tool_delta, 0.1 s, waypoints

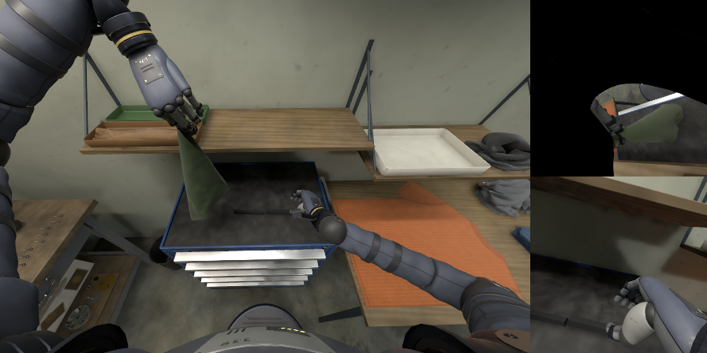R 108 578 365, -40 86 32, 19 -26 95, 37, tips 15 21 124, 21 73 125, 4 73 125, -13 73 122, -28 75 109. L -176 215 340, 13 92 36, -42 -28 86, 0, tips 11 -42 125, 20 -49 125, 5 -52 126, -13 -47 122, -27 -49 109. Base. Head 0 49. Camera 1645, 0 75 66, 100 0 0

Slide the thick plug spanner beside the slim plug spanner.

R489502512511483496499t500500500i500499501m501499500l500500500 L520510496500500496500t507474489i500514494m500508497r500500500l500500500 B500500500 E500496
